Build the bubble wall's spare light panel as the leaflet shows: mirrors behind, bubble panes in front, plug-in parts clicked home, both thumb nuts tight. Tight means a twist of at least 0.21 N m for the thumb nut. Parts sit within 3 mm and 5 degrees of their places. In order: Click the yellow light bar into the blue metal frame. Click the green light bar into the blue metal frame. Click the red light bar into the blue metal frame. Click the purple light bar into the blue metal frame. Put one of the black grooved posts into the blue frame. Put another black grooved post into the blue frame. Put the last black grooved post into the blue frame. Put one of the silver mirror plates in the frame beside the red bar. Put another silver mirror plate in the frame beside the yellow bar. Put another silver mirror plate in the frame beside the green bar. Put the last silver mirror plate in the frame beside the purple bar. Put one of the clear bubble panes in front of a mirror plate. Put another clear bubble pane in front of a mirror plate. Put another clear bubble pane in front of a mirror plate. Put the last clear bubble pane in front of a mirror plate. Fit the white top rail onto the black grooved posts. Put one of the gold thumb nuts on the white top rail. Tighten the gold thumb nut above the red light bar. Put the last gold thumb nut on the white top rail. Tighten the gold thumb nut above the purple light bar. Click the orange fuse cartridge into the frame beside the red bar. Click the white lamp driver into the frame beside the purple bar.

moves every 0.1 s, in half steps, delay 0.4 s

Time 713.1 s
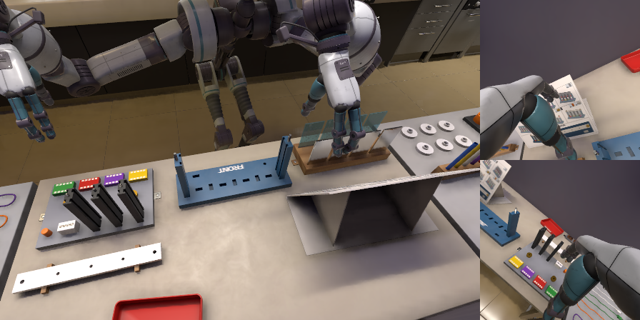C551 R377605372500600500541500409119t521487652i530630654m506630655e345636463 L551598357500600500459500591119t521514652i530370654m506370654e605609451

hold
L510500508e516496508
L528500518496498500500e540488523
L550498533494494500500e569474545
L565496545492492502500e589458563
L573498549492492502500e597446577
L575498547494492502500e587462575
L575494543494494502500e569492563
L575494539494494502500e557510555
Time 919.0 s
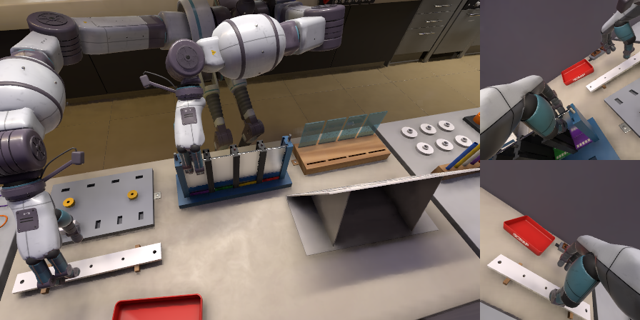C551 R408641296501600497523497403059t522519653i530598655m505598654e367583432 L471626351501600494478506597017t522462653i530424655m506424654e563576442

L500488500t500503500i500497500m500497500
L500474500
L500456500
L502446500
L512440506502498500500e504466512
L530442514
L550458527
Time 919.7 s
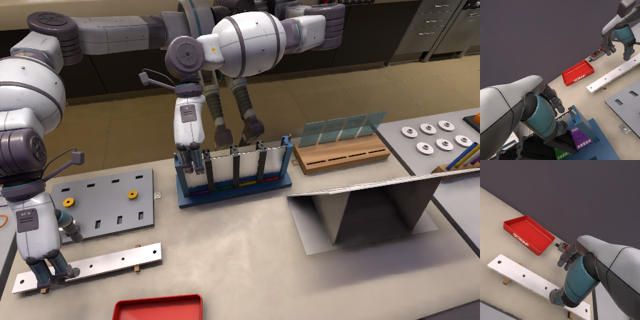C551 R408641296501600497523497403059t522519653i530598655m505598654e367583432 L471623351501600494478506597021t521463653i530421655m506421654e563575443

L566482537
L577496539e586490525
L581504539e588492529
L579504541e584498529
L577500541e580500529
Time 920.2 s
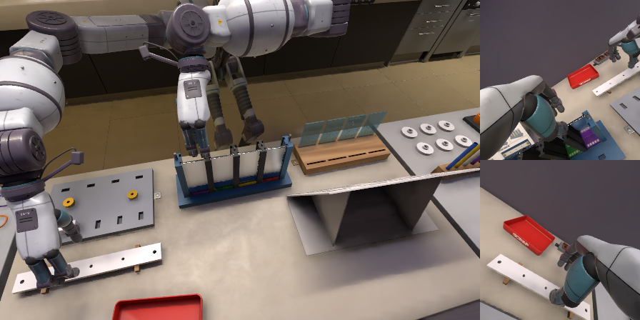C551 R408641296501600497523497403059t522519653i530598655m505598654e367583432 L476609355501600495477505597023t521464653i530421655m506421654e568568446

L577500541e578500531
L577502543e578502535
L579504543e575504539
L581502541e573506541
L579500541504498500500e569504543
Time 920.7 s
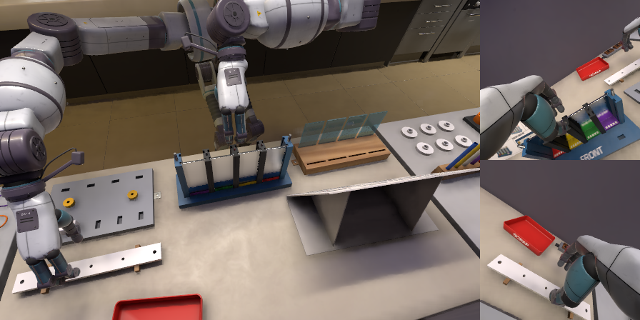C551 R408641296501600497523497403059t522519653i530598655m505598654e367584432 L498609366501600494477506597023t521464653i530421655m506421654e591567454

L575498543e567504547
L577500543e567506549
L579500543e569508553
L579504543e567510557
L579514541e565518557
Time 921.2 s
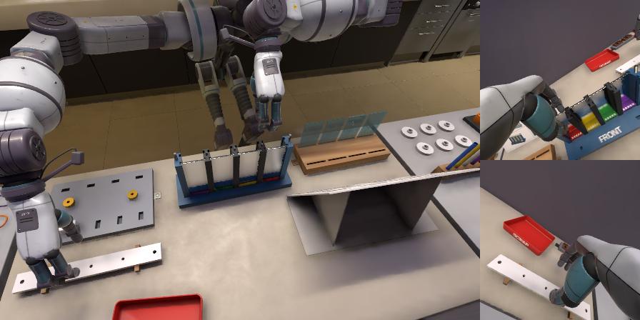C551 R408641296501600497523497403059t522519653i530598655m505598654e367583432 L519609377501600495477505597023t521464653i530421655m506421654e612568465

L576522537e561524555
L570530537e557526555
L569538541e555530557
L567540541e553530559
L562546535e547532555
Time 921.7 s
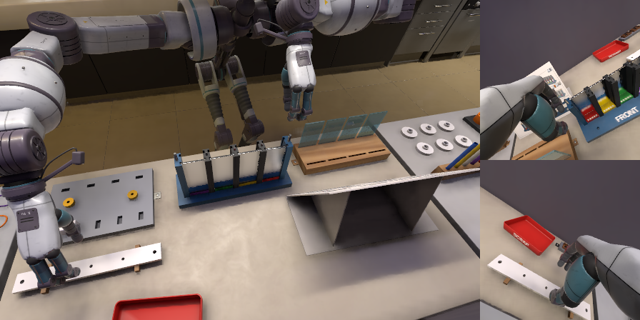C551 R408641296501600497523497403059t522519653i530598655m505598654e367583432 L541611389501600495476505597023t521464653i530421655m506421654e631571480

L552550527
L534548516
L516544508
L506536502
L502528500
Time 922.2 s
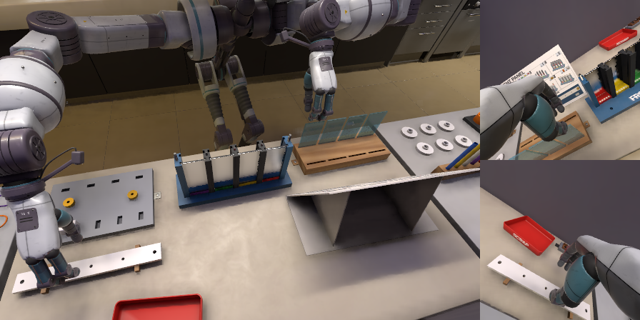C551 R408641296501600497523497403059t522519653i530598655m505598654e367583432 L559621400501600495476505597023t521464653i530421655m506421654e646579496

L500518500
L500510500
L500504498
L500502498
hold
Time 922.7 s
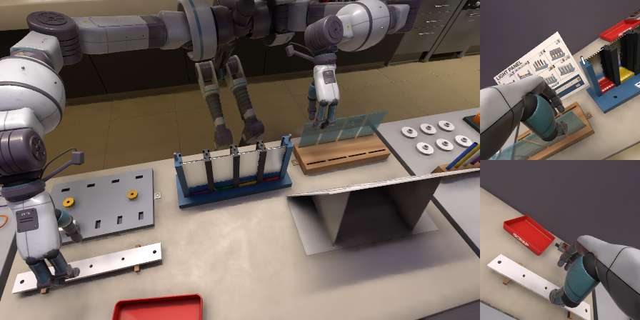C551 R408641296501600497523497403059t522519653i530598655m505598654e367583432 L564632402501600496476504597023t521464653i530421655m506421654e651586500

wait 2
L500500496t500497500i500503500m500503500
L500500492t500498500i500501500m500501500e498494498
Lt500493499i500504499m500502499
Lt500498500i500502500m500502500
Lt500497500i500504500m500504500
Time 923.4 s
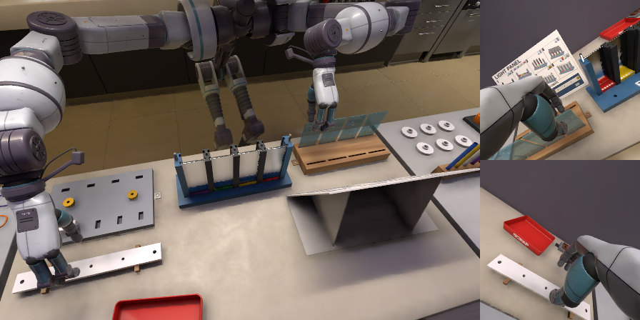C551 R408641296501600497523497403059t522519653i530598655m505598654e367583432 L564633402501600496476504597023t521464653i530421655m506421654e651587499

Lt500498501
Lt500497500i500505500m500505500
Lt500496500i500504500m500504500
Lt500496500i500505500m500505500
Lt500496500i500505500m500505500
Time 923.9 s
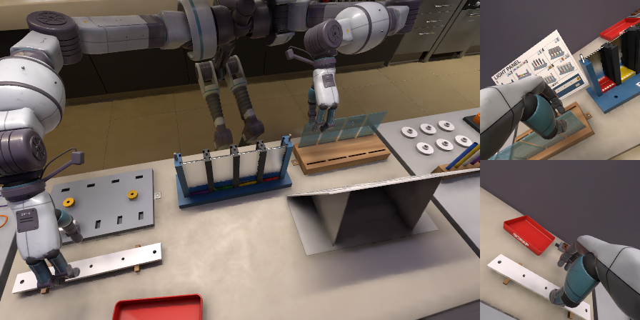C551 R408641296501600497523497403059t522519653i530598655m505598654e367583432 L564633401501600496476504597014t522459653i530425654m506424654e650586499

Lt500496500i500505500m500505500
Lt500499500i500501500m500500499
Lt500493498i500503498m500501499
Lt501487495i500506497m500502498
Lt501486495i500509496m500504498
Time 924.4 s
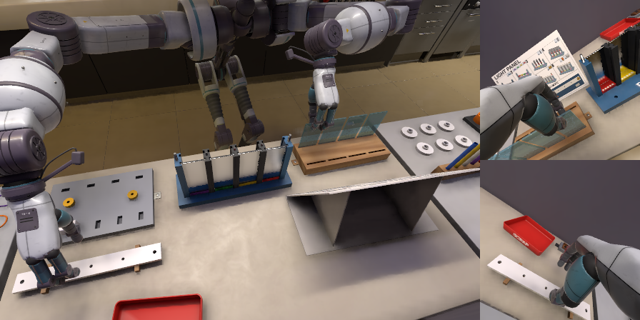C551 R408641296501600497523497403059t522519653i530598655m505598654e367583432 L564633401501600496476504597003t522455653i530431655m506431654e650586499

hold
Lt501487496i499509497m501505498
hold
hold
L502494500
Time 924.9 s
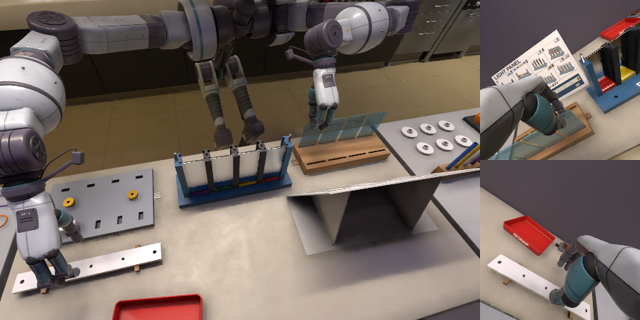C551 R408641296501600497523497403059t522519653i530598655m505598654e367583432 L564633401501600496476504597000t522453653i530433654m505432654e650586499

L502488500
L500480500
L498474500
L498464500
L500454500
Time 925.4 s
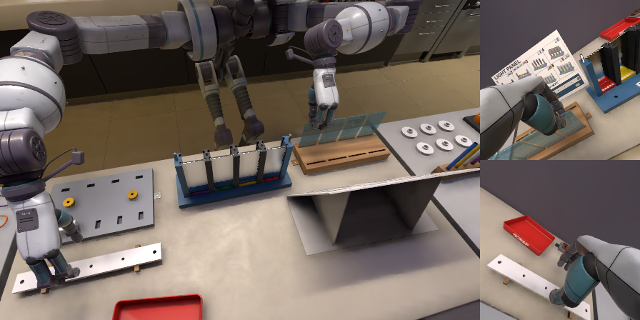C551 R408641296501600497523497403059t522519653i530598655m505598654e367583432 L564633401501600496476504597000t522453653i530433654m506432654e650586499

L500442500e492466504
L502430500e490460506
L500420500e490460504
L500412500e488460502
L498412500e486458502
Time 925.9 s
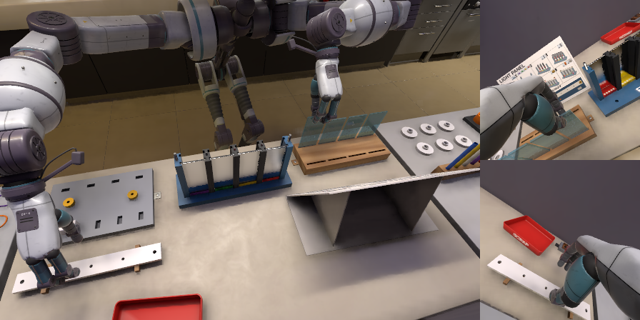C551 R408641296501600497523497403059t522519653i530598655m505598654e367583432 L564624401501600496476504597000t522453653i530433654m506432654e650583499

L498418500e484462500
L492418496e480462494
L482424494e476462488
L462436489e464460474
L442446483e455460461
